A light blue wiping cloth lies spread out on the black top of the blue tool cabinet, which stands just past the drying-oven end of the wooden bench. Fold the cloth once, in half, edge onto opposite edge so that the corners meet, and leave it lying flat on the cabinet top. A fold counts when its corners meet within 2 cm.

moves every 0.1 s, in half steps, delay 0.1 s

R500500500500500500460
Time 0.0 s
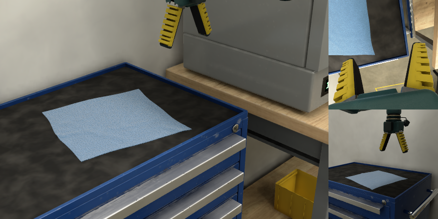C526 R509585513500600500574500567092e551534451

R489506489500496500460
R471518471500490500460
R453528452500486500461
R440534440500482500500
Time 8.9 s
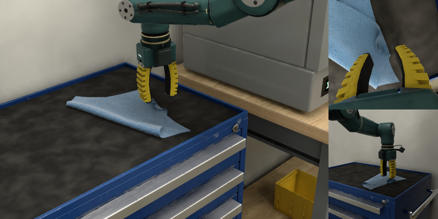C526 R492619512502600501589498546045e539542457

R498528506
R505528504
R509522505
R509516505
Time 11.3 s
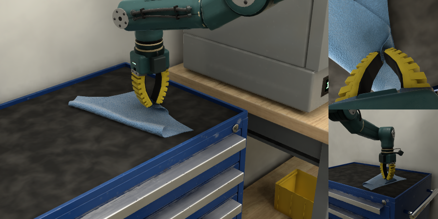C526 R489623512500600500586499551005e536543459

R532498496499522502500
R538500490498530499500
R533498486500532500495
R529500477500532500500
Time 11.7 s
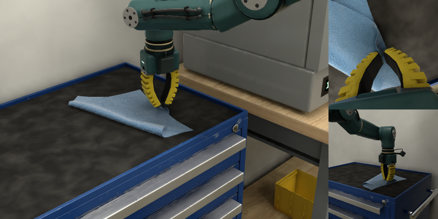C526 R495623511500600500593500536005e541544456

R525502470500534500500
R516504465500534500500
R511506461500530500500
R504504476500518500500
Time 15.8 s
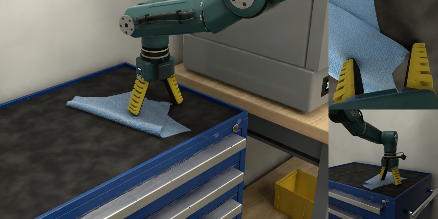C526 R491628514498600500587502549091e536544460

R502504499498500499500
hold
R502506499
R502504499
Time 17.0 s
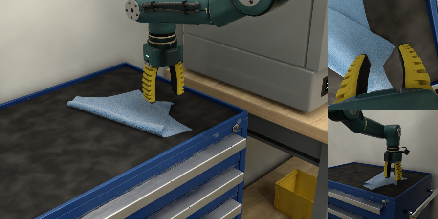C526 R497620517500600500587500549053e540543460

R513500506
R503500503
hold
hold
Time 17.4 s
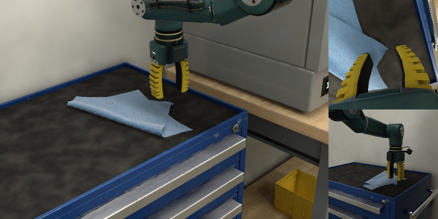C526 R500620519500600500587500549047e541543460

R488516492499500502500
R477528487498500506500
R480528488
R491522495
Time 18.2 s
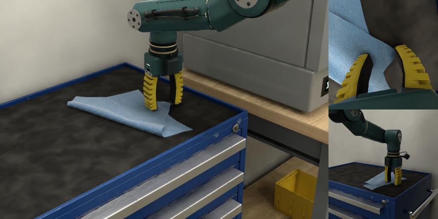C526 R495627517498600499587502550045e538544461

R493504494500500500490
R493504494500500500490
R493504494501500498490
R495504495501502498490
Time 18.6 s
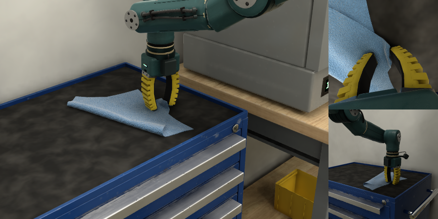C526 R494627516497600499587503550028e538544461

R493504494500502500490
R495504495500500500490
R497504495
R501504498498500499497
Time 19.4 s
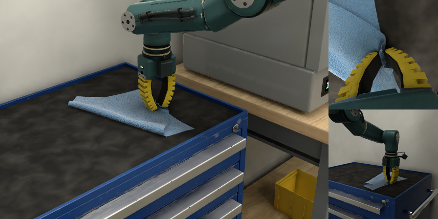C526 R492627515497600499587503549003e537544460

R500502500
hold
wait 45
R500502500501500498500
R500496500503500497500
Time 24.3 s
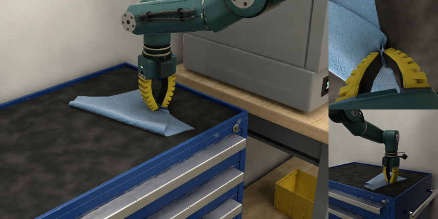C526 R492627515498600498587503549003e537544461

R500490500503500497500
R500484500
R500482500501500498500
R502490501
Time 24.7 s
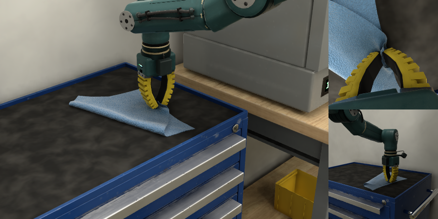C526 R492625515499600500587500550003e537544460

R500496500
hold
hold
hold
R515498492500514500500
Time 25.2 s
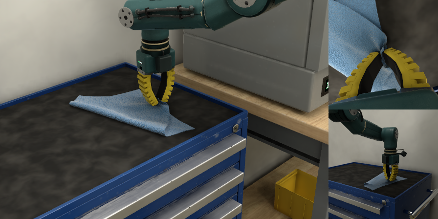C526 R492624515500600500587500550003e537543460

R528496483500528500500
R532496474500534500500
R524496471500534500500
R522502465500536500500
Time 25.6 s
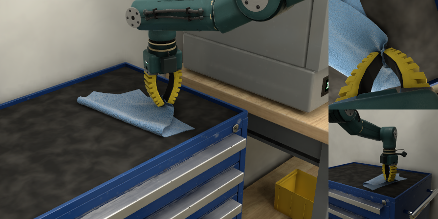C526 R496623512500600500594500534003e542544456

R517504461500536500500
R512506458500534500500
R507506458500536500500
R504506455500536500500
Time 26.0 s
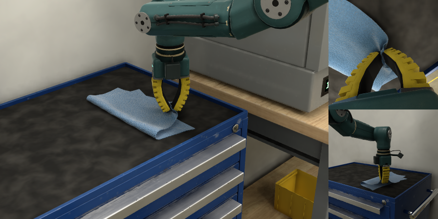C526 R500624503500600500600500507003e549546449

R498504456499534502500
R495504459498532501500
R493502467498526499500
R495500480500514500500
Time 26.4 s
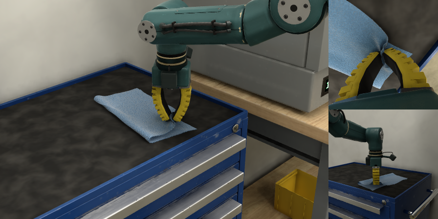C526 R500625493500600500598500481003e553546445

hold
Re495492503
hold
hold
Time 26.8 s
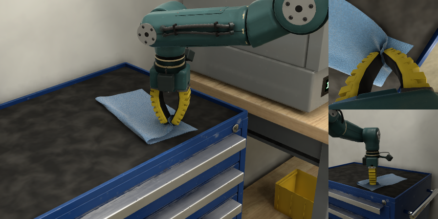C526 R500625491500600500597500474003e554546444

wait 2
R500502500
R500504500500500500536
hold
R500498500
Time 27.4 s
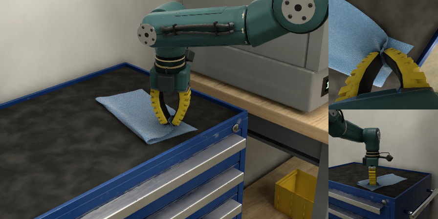C526 R500625491500600500597500475008e554546444

R500488500
R500478500
R500464500
R496456501499500498475
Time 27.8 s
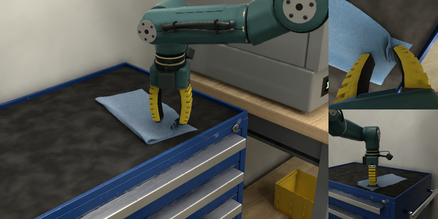C526 R500623491500600500597500475039e555545444

R473466507496502491500
R451484513495502482500
R449508519495500480500
R462528519496500484500
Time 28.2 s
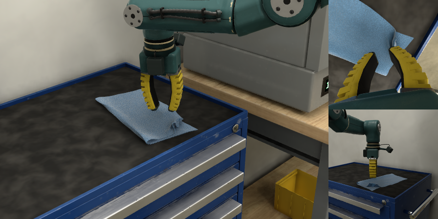C526 R494616492507600498596493474020e547543447

R480524511498500491500
hold
hold
R500500500
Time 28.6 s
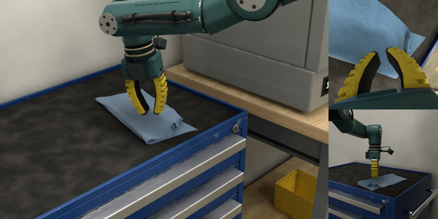C526 R489620495515599496595485474016e537543452

R502498501499500502520
R516496494502502507500
R532494488503506511500
R539502486503506511500
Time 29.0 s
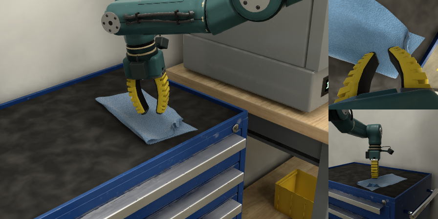C526 R490619495512599497596487474029e540543451

R530506490504506509500
R517514492
R504520499499500502500
R495520503
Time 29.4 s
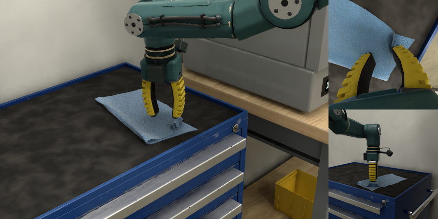C526 R497621492506600498595494470037e549545446

R493518502500500500500
R489514503
R489514503
R493512502
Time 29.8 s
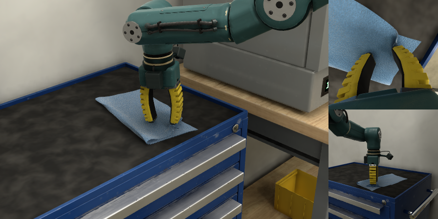C526 R495625493505600498595494470037e547545448

R498510501500500500508
R504506499
R509502496501500502515
R514504495
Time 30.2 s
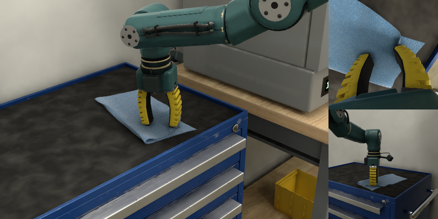C526 R494626493505600498595495470045e546546448

R514504495499500502510
R514504495499500502500
R514504495501500502509
R516504494
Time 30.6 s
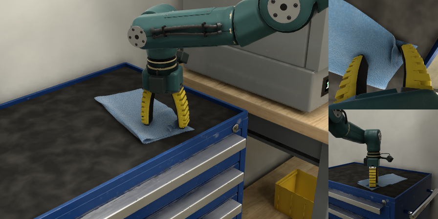C526 R497627492503600499595497470065e550546446

R514504495499500502505
R511504497
R509504496502500501503
R509504496
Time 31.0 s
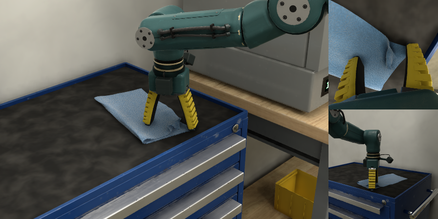C526 R500627491501600499595499470079e553546445

R507504498500500500500
R504504499499500502500
hold
R502504499
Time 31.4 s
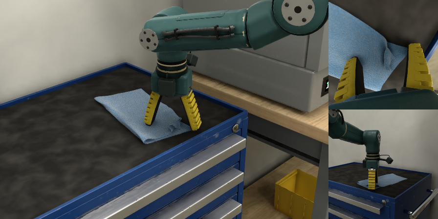C526 R501628491500600500595501470083e555547444

hold
R502504499500500500500
hold
hold
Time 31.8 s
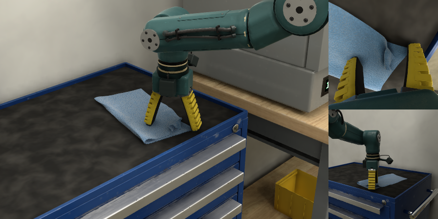C526 R501628491499600501595501470083e555547444

hold
hold
R502504499500500500500
hold
hold
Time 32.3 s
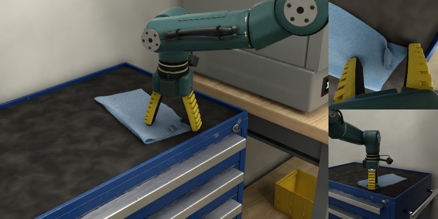C526 R501628491498600501595502470082e555547443

R501482498
R499454498
R492428498
R491414495500500500508
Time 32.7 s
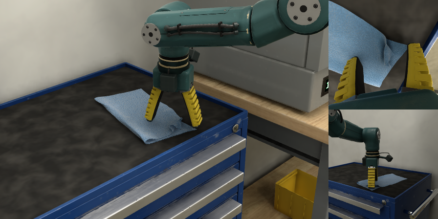C526 R501623491499600501595502470082e556546443

R486406492
R480406488498500499510
R480420490
R484440491
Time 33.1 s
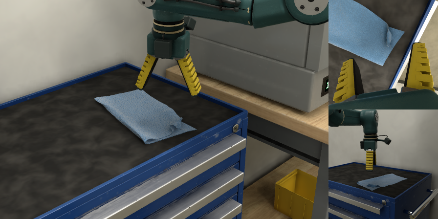C526 R498603489498600501595502470092e558541442

R489468493
R497490497
hold
hold
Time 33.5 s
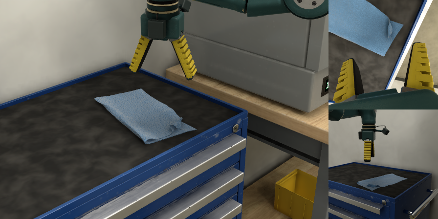C526 R496595488498600500595502470092e557539442

R506528502501496498460
R512558501501488498460
R515578500499480498460
R513584499501478498460
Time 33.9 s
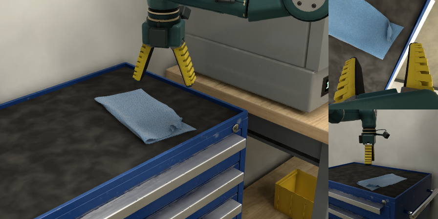C526 R497601488499600500597501474080e557541442

R510578501500486500462
R508568500500494500500
R502552501
R502540499
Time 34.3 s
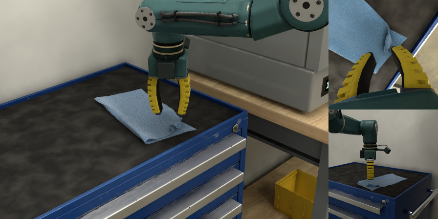C526 R499618488501600500599499485031e556545443

R500530500
R500524500
R500518500
R502514501499500502503
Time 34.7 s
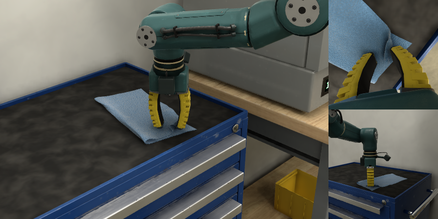C526 R499626488501600500599499485031e555547443

R502508499
R507506498500500500509
R509506496
R511506497501500498507
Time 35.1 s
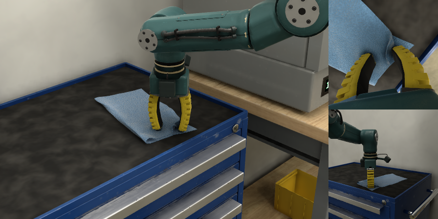C526 R499627488500600500599500485039e555547443

R514506495
R514506495498500499506
R514506495
R513506497500500500504
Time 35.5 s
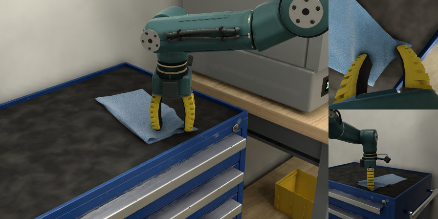C526 R501627488500600500599500485053e557547442

R511506497
R511506497
R509508496
hold
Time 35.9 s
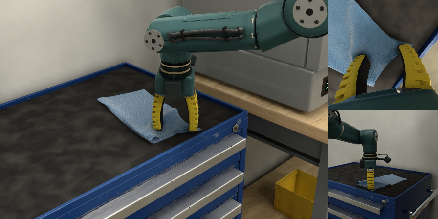C526 R502627488500600501599500485058e558547442

hold
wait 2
R507506496
R507494496
R505478497
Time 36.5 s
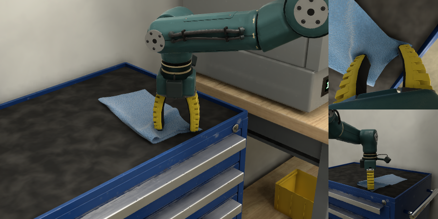C526 R503627487500600500599500485058e558547442

R500462500
R500456500
R500472500
Re493482504
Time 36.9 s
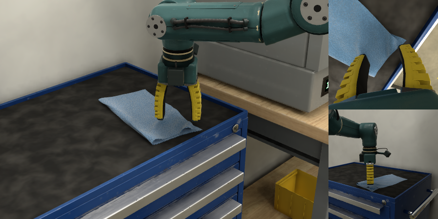C526 R503619487499600500599501485060e560545441

hold
hold
R486506506499506496464e476496512
R474514512498510493500e457498521
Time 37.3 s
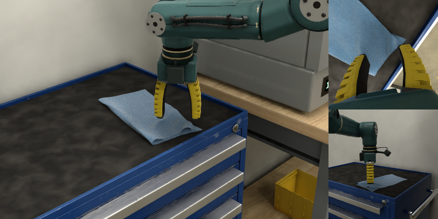C526 R503619487500600500599500484060e560544441

R470516512500510494500
R481520507500508494500
R488520505
R498524501
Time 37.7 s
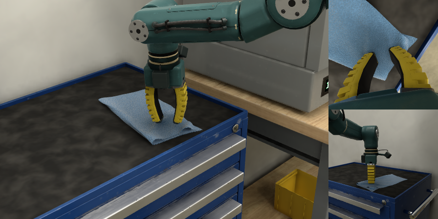C526 R498623490505600499597494478025e551544445

R502522499
R500514500500500500507
R504508499501500502500
R509504498501500504518
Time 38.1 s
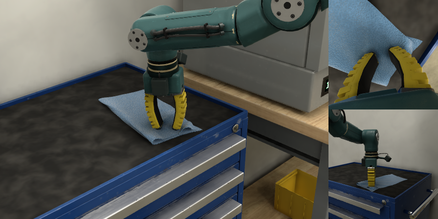C526 R498627490505600499597495477028e550545446

R516504496501500504500
R514502495501500504510
R516504496
R513504497499500502508
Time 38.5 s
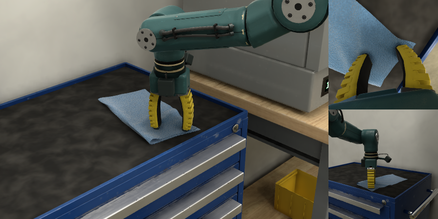C526 R500627489502600500597498477052e554545444

R514504495
R514504495500500500504
R511504497
R509504498
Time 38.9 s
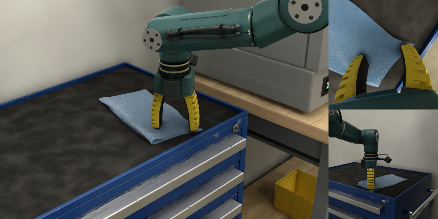C526 R502627489501600500597499477064e556545443

R507504498500500500500
R507506498499500502500
hold
hold
